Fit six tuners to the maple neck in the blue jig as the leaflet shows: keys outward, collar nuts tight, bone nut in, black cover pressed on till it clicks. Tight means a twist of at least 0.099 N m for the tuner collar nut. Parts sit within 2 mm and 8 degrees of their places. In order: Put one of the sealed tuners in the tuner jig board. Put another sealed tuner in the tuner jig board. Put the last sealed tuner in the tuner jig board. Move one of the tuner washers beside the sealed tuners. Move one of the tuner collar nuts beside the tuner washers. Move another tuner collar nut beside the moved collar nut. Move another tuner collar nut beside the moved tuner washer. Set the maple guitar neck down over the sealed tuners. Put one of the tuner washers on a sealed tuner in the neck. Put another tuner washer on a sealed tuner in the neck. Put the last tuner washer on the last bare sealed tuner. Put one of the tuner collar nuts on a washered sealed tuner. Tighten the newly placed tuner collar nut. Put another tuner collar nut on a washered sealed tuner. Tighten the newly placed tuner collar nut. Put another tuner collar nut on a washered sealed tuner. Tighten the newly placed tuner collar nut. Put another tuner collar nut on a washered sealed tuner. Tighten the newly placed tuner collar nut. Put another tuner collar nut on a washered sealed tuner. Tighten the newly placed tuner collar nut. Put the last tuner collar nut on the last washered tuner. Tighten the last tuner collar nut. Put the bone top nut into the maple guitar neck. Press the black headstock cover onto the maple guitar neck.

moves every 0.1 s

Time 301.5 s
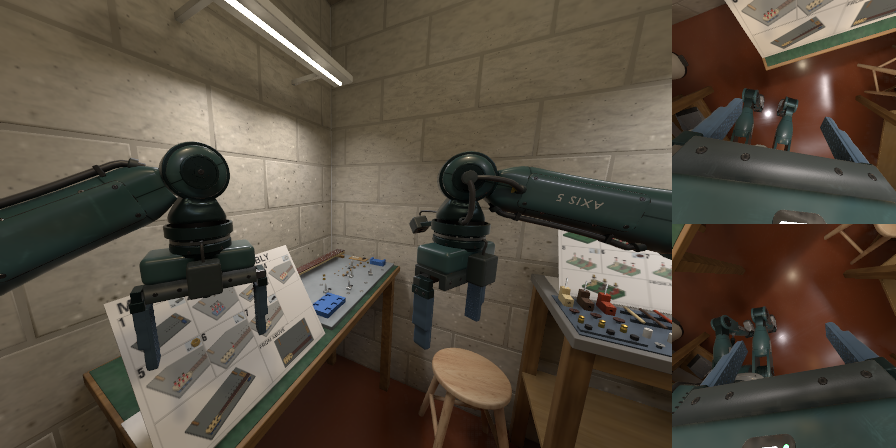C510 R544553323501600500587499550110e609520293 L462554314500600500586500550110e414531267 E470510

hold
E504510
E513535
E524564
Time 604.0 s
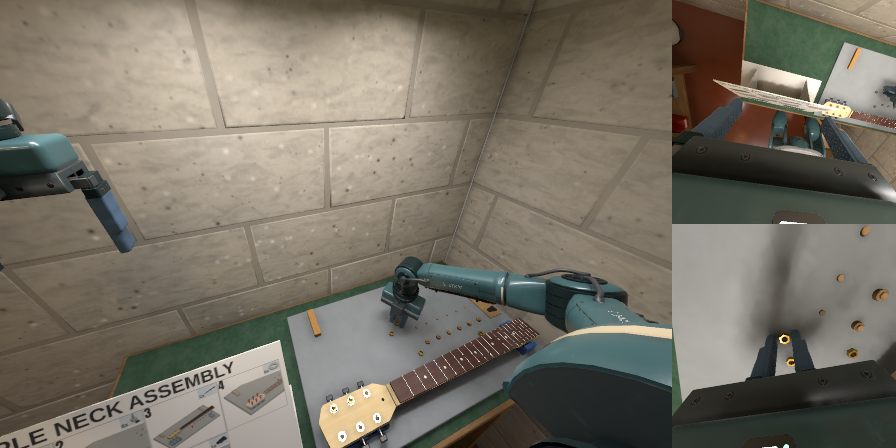C532 R549658361500600500579500439021e597574312 L420544303500600500593500538110e380511244 E478532

R500506500
R500506500
R500500500
hold
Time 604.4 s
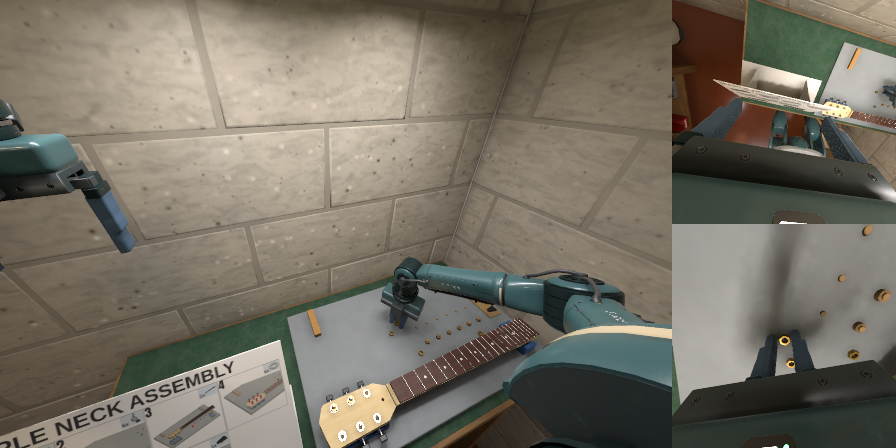C532 R550660358501600499579499439021e598576309 L422546299500600500592500538110e382513240 E478532

hold
hold
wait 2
R500500500500500500488
hold
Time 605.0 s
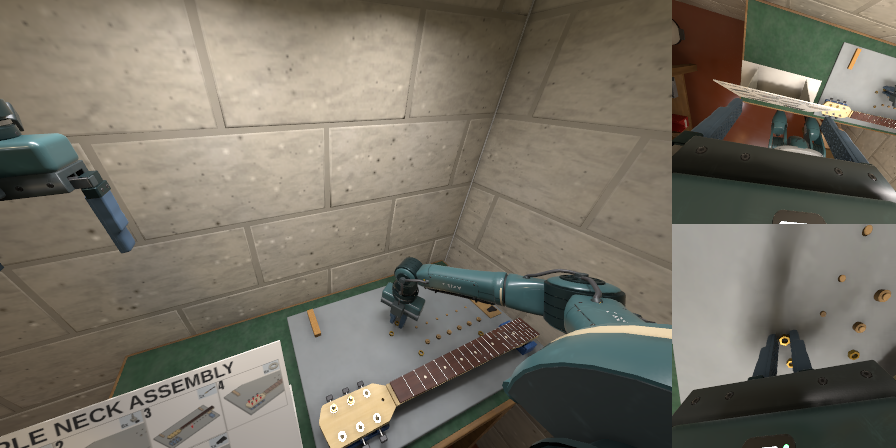C532 R549658361501600500579499439013e596575312 L420544303500600500593500538110e380511244 E478532

hold
R500500500500500501495
hold
hold
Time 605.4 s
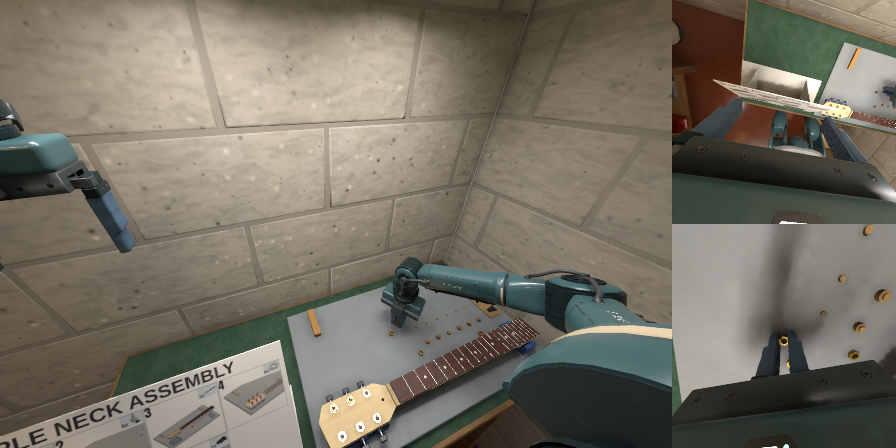C532 R549658361500600500579500439012e597575312 L420544303500600500593500538110e380511244 E478532

hold
R500494499
R499487498500498500500
R496478494500492500500
R492473487500484500500
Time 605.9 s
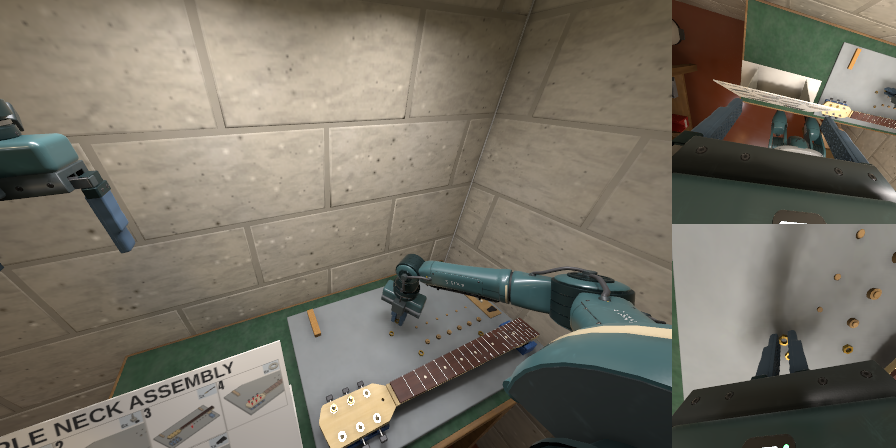C532 R548653360500600500582500443012e598572311 L420544303500600500593500538110e380511244 E478532

R486472477500473499500
R481474468500463499500
R476479461500455500500
R474484457500451500500
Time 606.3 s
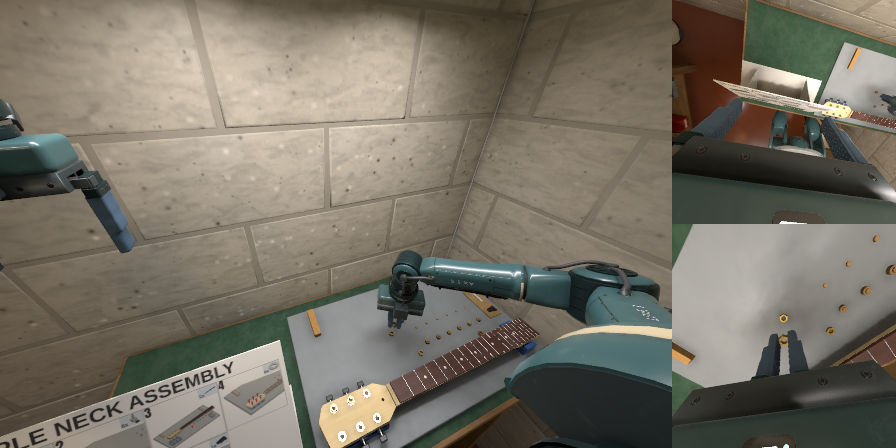C532 R540643348500600500599500488012e602568311 L420544303500600500593500538110e380511244 E478532

R474488456500449500500
R474491456500448500500
R473495456500448500500
R473498457500450500500
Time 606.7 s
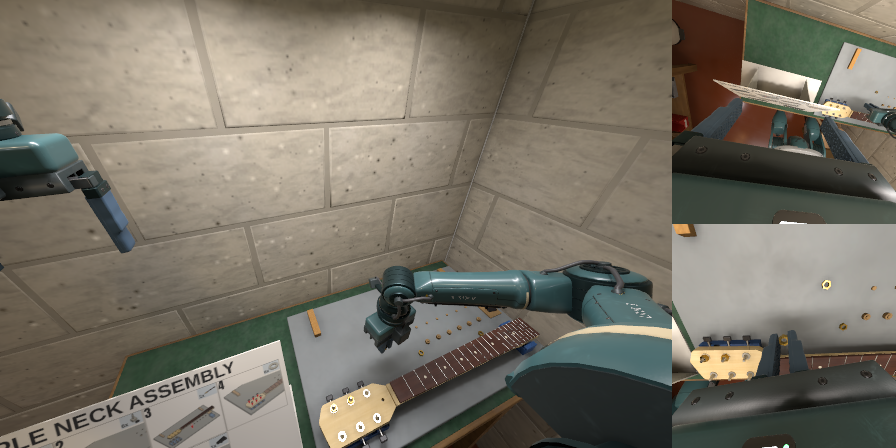C532 R529639330500600501581499559012e600569312 L420544303500600500593500538110e380511244 E478532

R476501460500453500500
R478504464500457500500
R482507471500465500500
R487510478500475500500
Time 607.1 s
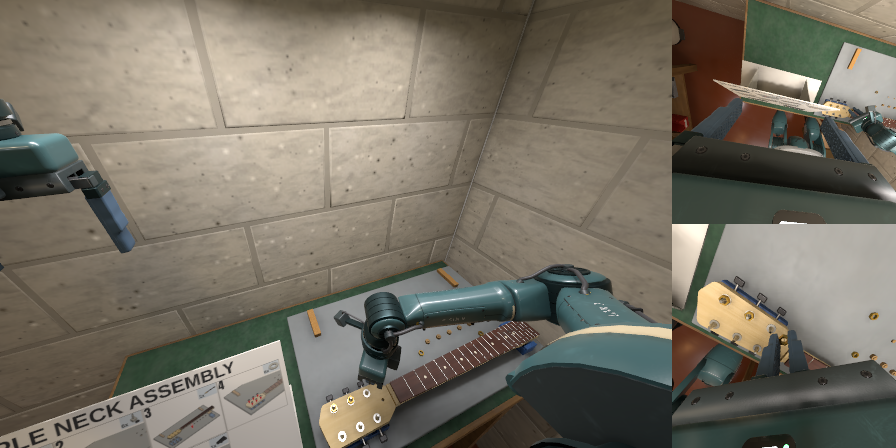C532 R520640315500600500532499595012e593573315 L420544303500600500593500538110e380511244 E478532

R493511487500485500500
R497510494499493500500
hold
hold
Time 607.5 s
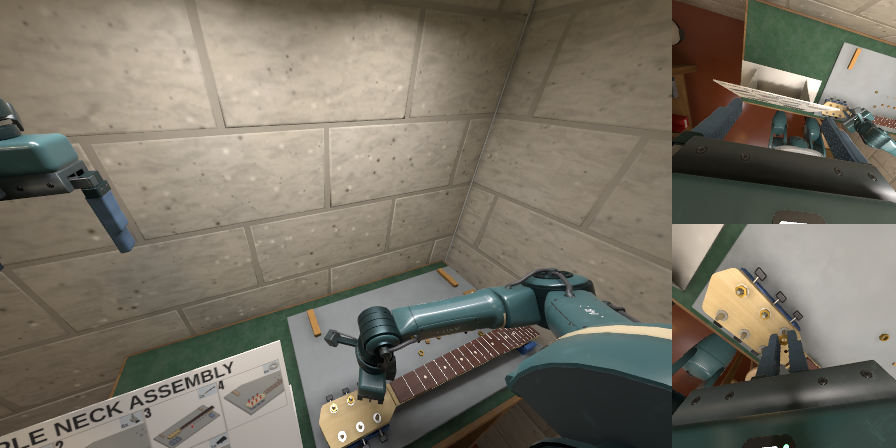C532 R518644312501600500518500598012e591576316 L420544303500600500593500538110e380511244 E478532

R500500500
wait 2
R500502500
R500504500
R500506500
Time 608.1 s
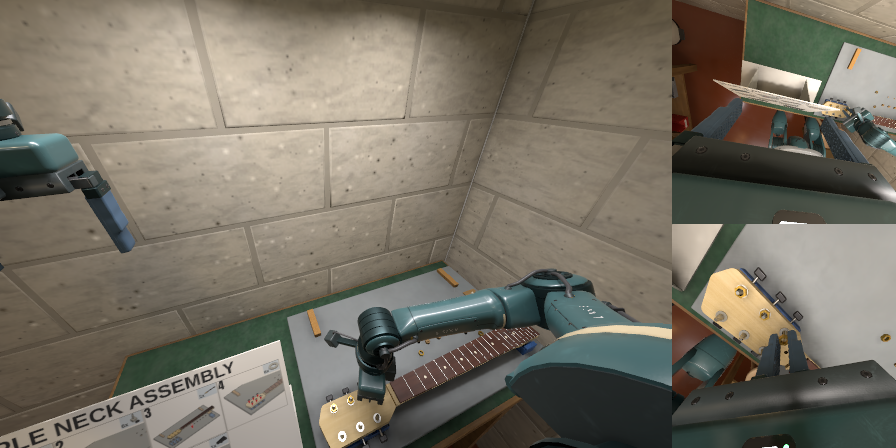C532 R518645312500600500518500598012e591576315 L420544303500600500593500538110e380511244 E478532

R500506500
R500505500
R500505500
R500506501
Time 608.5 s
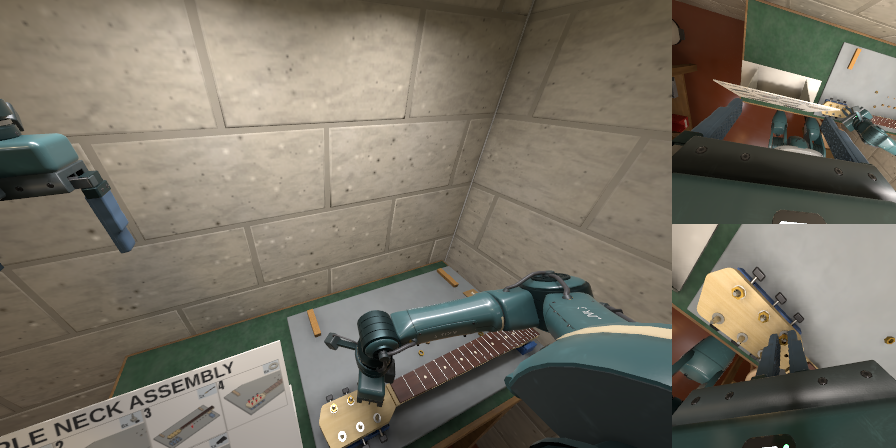C532 R518647312501600499518500598012e591577315 L420544303500600500593500538110e380511244 E478532

R500505500
R500503500
R500500500
hold
hold
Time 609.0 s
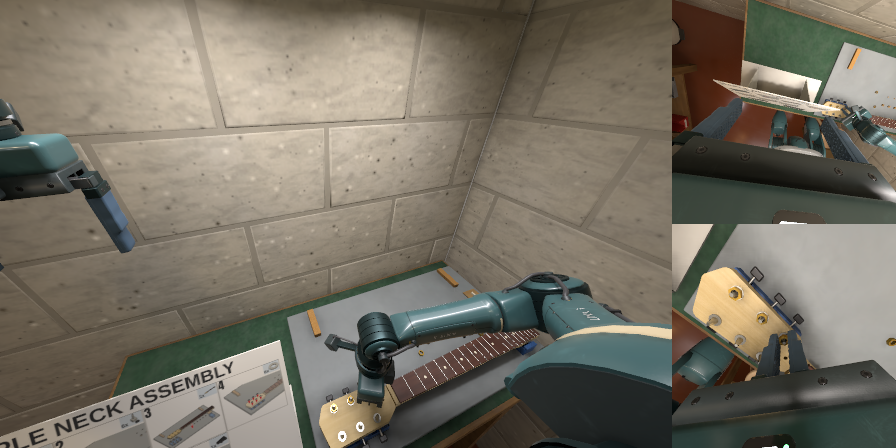C532 R518648312501600500518500598012e590577315 L420544303500600500593500538110e380511244 E478532

hold
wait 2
R500500500500508501500
R500500500500519501500
R499500500500535500500
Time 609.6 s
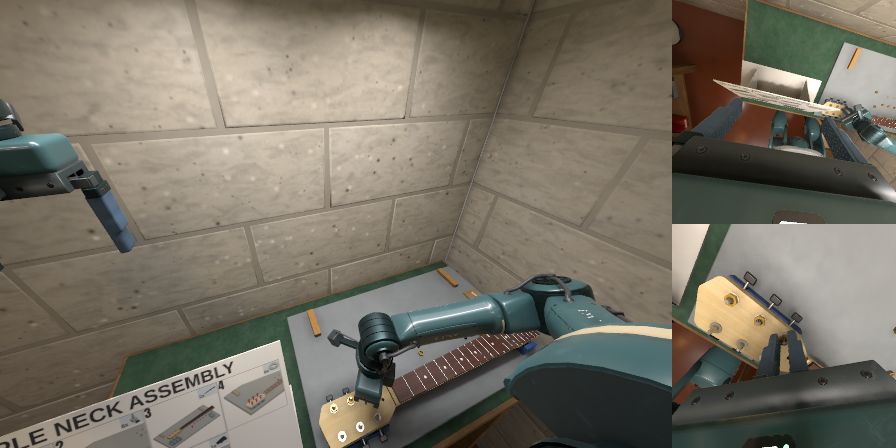C532 R518649312500600500536500593012e591578314 L420544303500600500593500538110e380511244 E478532

R499500500499548500500
R499500500499554500500
R499500499499556501500
R499499499499556501500
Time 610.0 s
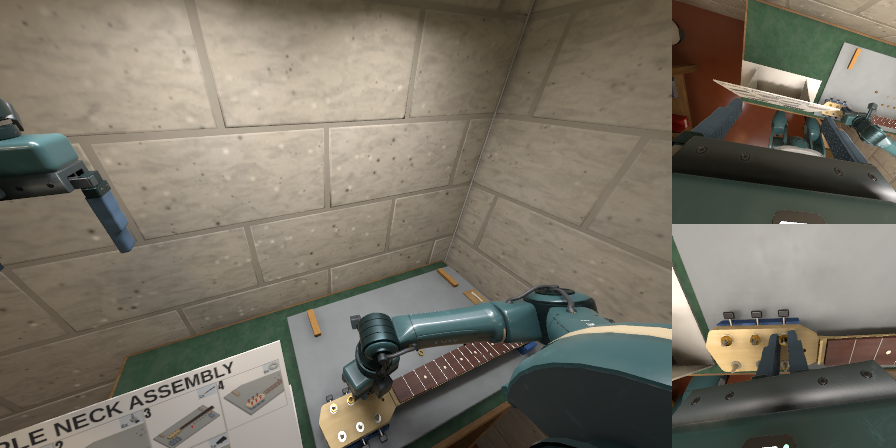C532 R518649312500600500591500542012e591582311 L420544303500600500593500538110e380511244 E478532

R499499499499556501500
R498499499498556500500
R498499499498556501500
R498499500499557501500
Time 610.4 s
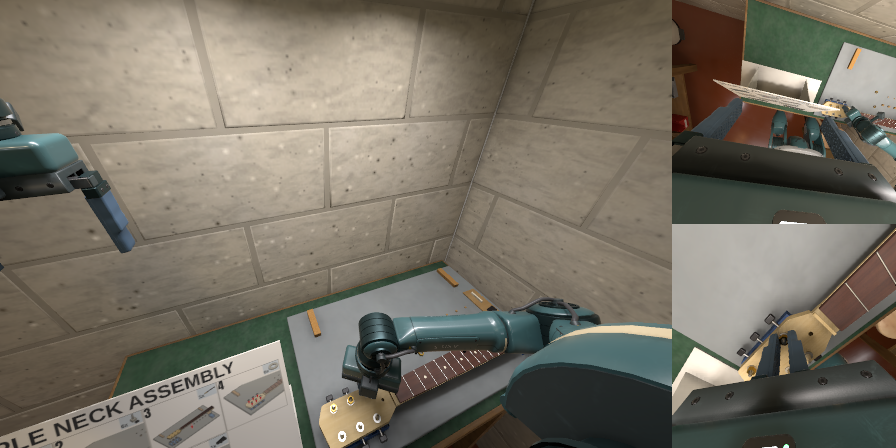C532 R518649312501600500593499463012e592586308 L420544303500600500593500538110e380511244 E478532

R497499500499557501500
R497499500499556501500
R497499500499556501500
R497499500499556501500
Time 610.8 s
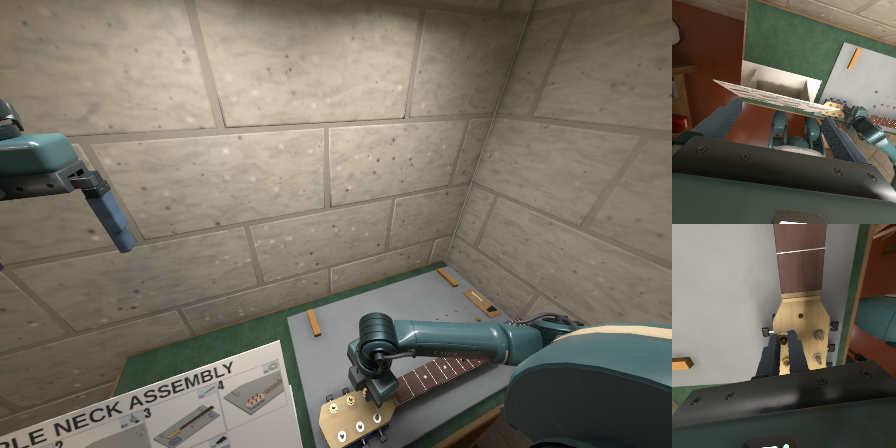C532 R518649312501600499537499407012e592591303 L420544303500600500593500538110e380511244 E478532

R497499501500556501500
R497499501500556501500
R497499501500557502500
R497499501499557502500e495517481
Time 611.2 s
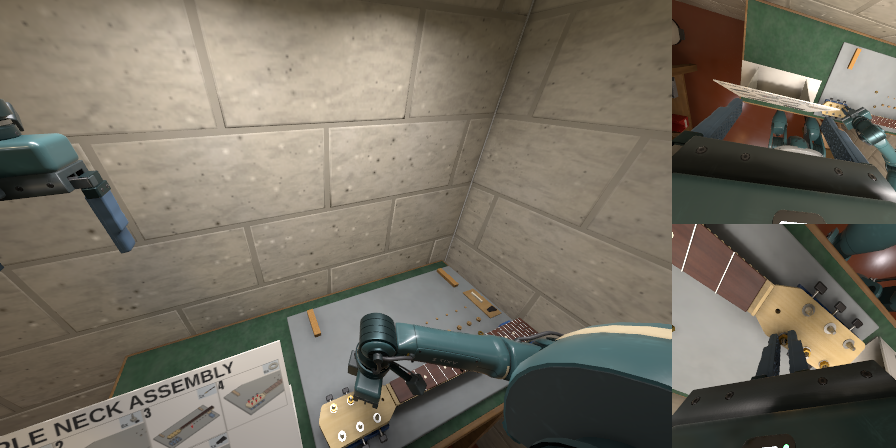C532 R519649312501600500458500409012e591596298 L420544303500600500593500538110e380511244 E478532

R497498501499556501500
R497498502499556501500
R497499502500556501500e495509490
R497499501500556501500e498502498
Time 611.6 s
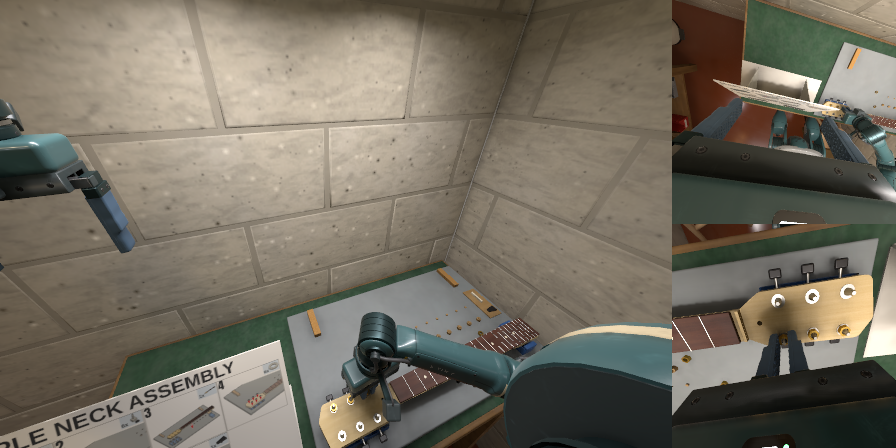C532 R519649312501600499406501467012e589602291 L420544303500600500593500538110e380511244 E478532

R497499501500557501500e499500501
R497499501499556502500e501499502
R497499501499554502500e500500501
R497499501499547501504e500498503
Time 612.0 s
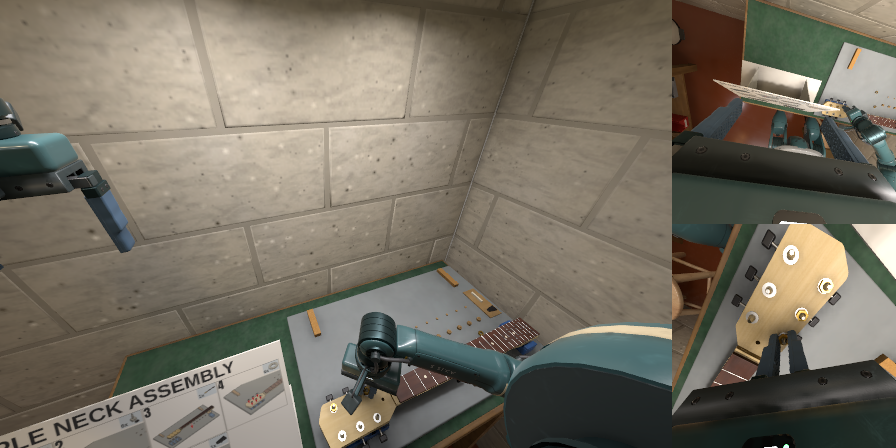C532 R518649312501600499410501544012e589602291 L420544303500600500593500538110e380511244 E478532

R497499501500535501514
R497499501501512501509
R499500500500489501500
R501500500501467500500
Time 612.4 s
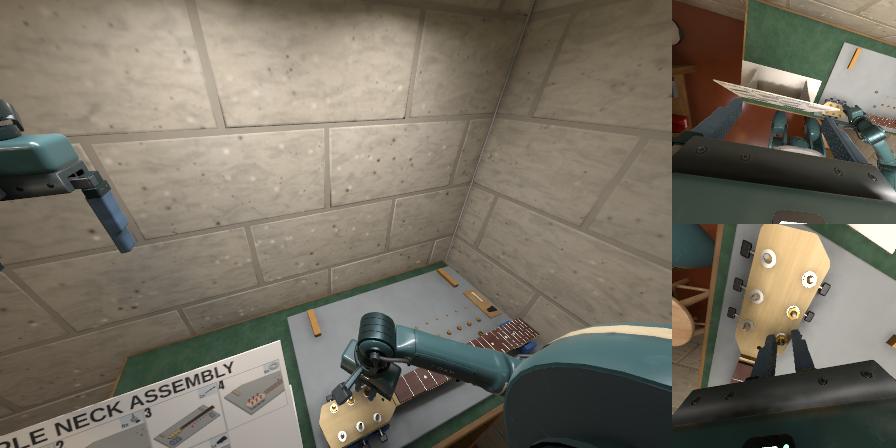C532 R518649312500600500414500550021e589601292 L421544303500600500593500538110e380511244 E478532

R501501500501452500500
R500500500501445500500
R500500500501444500500
R500500499501443500500
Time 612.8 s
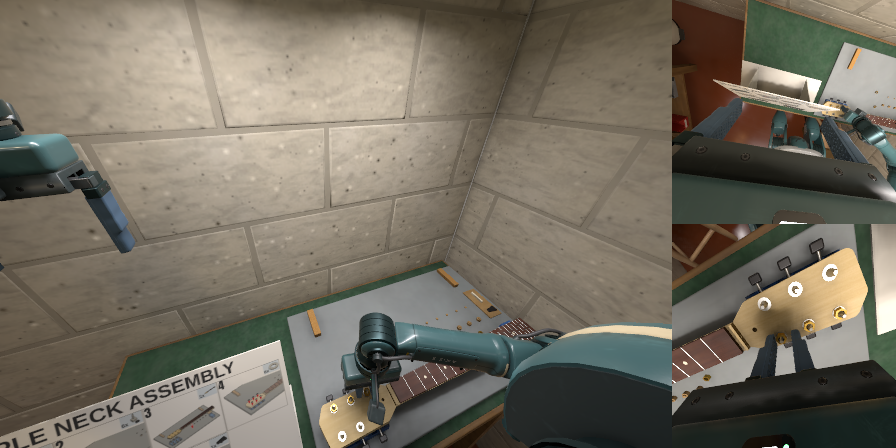C532 R518649312500600500403500475021e591595299 L420544303500600500593500538110e380511244 E478532

R501500499501444500500
R500500500501444500500
R500500500501444500500
R500500499501444500500
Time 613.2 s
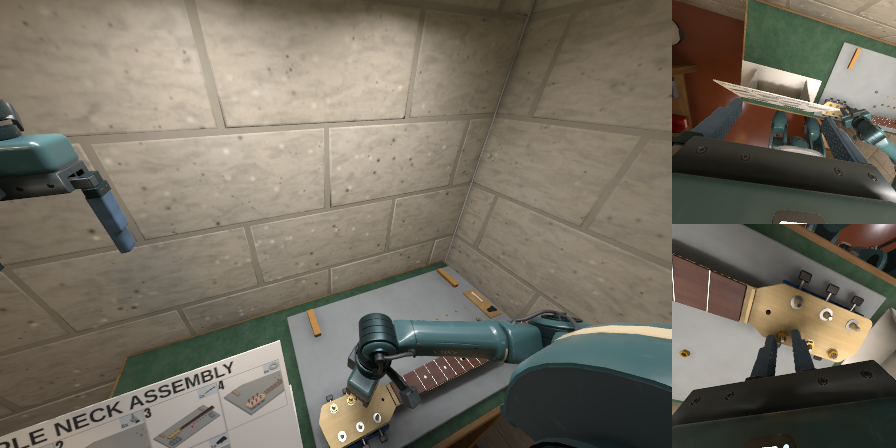C532 R518649312500600500451500413021e592590304 L420544303500600500593500538110e380511244 E478532

R501500500501443500500
R501500500501444500500
R500500500501444500500
R500500500501444500500
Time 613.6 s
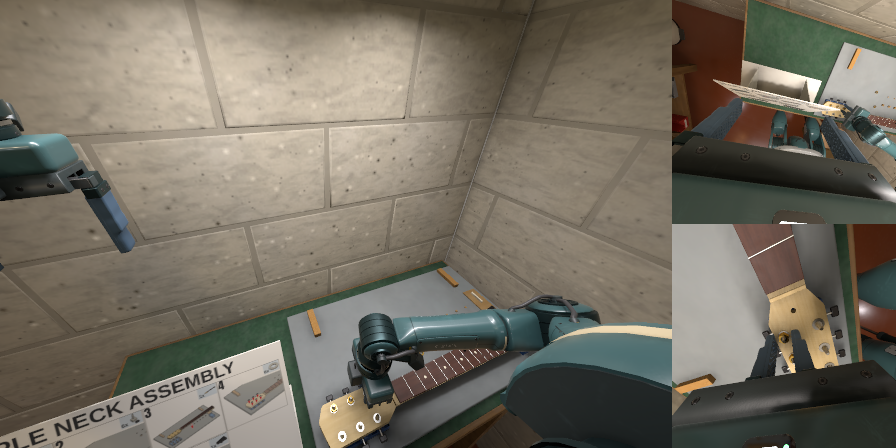C532 R518649312500600500530500405021e592585309 L420544303500600500593500538110e380511244 E478532

R500500500501444500500
R501500500501444500500
R500500500501444500500
R500500500501444500500
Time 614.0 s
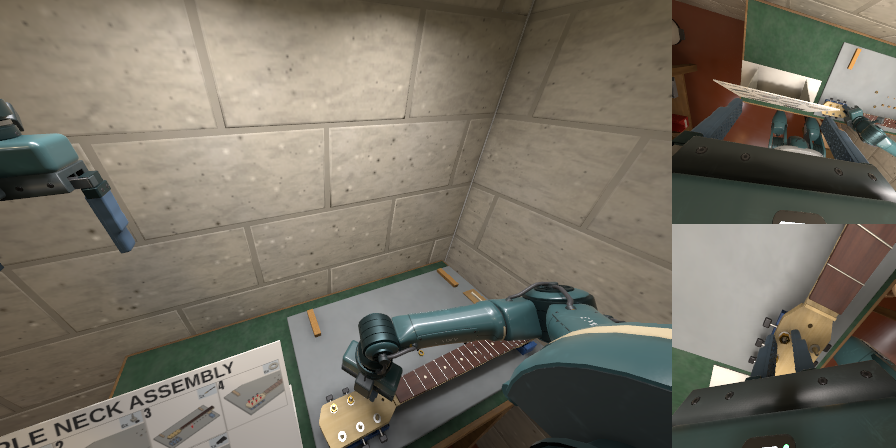C532 R518649312500600500589500455021e591581312 L420544303500600500593500538110e380511244 E478532

R500500499501444500500
R501500499501444499500
R501500500501443500500
R500500500500444500500
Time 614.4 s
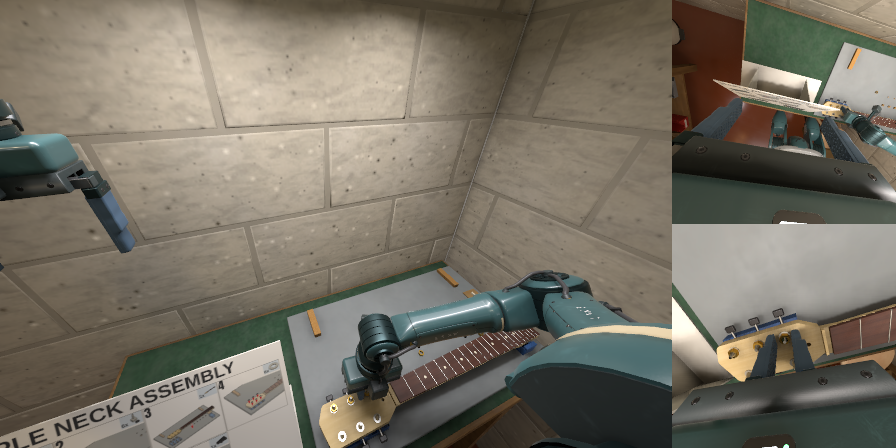C532 R518649312500600500594500534021e591577315 L420544303500600500593500538110e380511244 E478532

R500500500500443500500
R500500500501443500500
R501500500501446500500
R500500500501453500500
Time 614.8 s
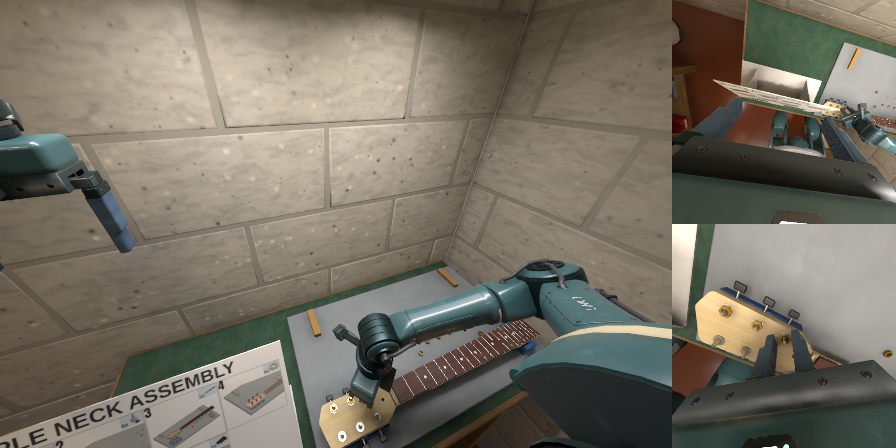C532 R518649312500600500543500591021e589573318 L420544303500600500593500538110e380511244 E478532

R500500500501464500500
R500500500500479500500
hold
hold
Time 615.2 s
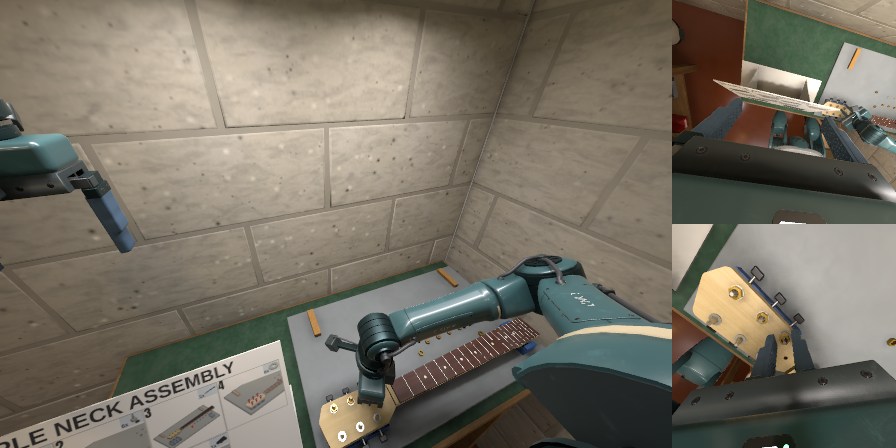C532 R518649312500600500518500598021e589571319 L420544303500600500593500538110e380511244 E478532

hold
R500500500500509500488
R500500500500519500500
R500500500500535500500
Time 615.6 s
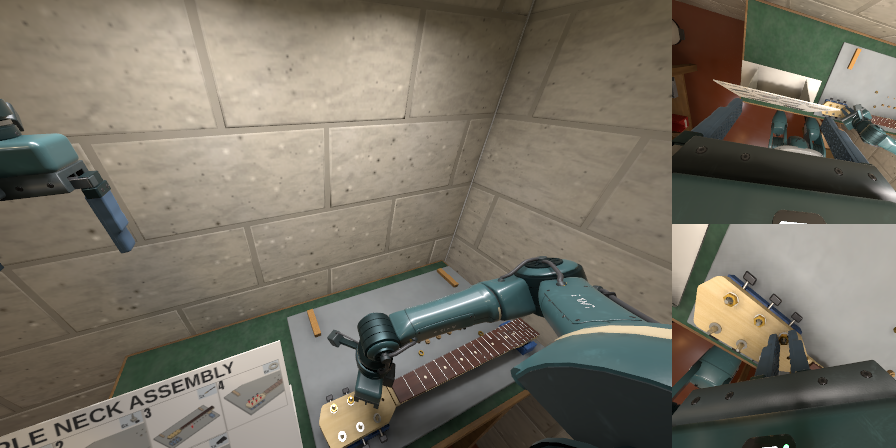C532 R518649312500600500536500593014e589572319 L420544303500600500593500538110e380511244 E478532

R500500499499547500500
R500500499499554500500
R499500499499556500500
R499500500499557500490
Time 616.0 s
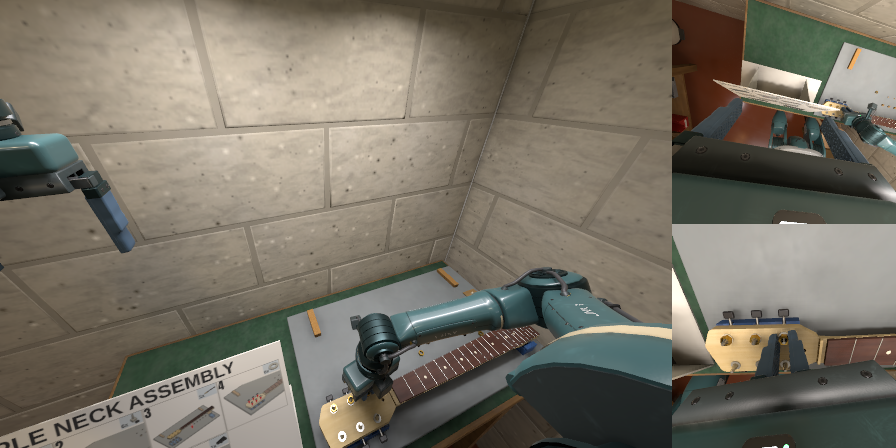C532 R518649312500600500591499541014e590576316 L420544303500600500593500538110e380511244 E478532

R499500500499556500500
R499500499499556500500e502507495
R499500499499556501500
R499500500499556501500
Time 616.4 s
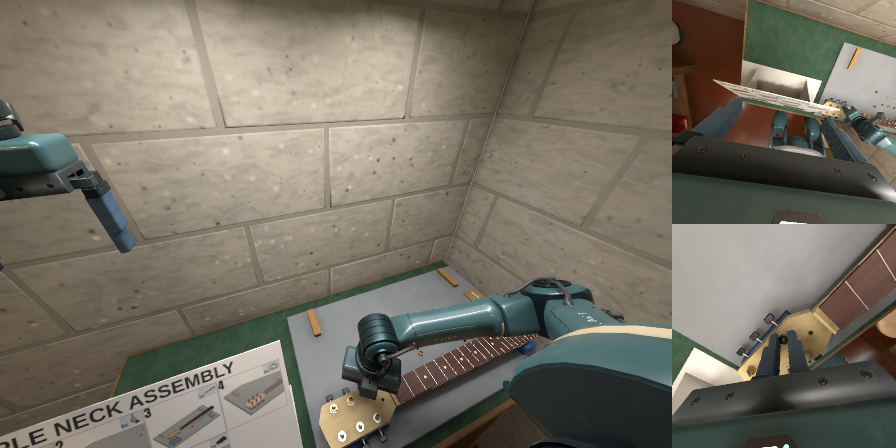C532 R518649312500600500593500463012e591579314 L420544303500600500593500538110e380511244 E478532

R499500501499556501496
R498500500499557500500
R498499500499556500496
R498499500499556501500
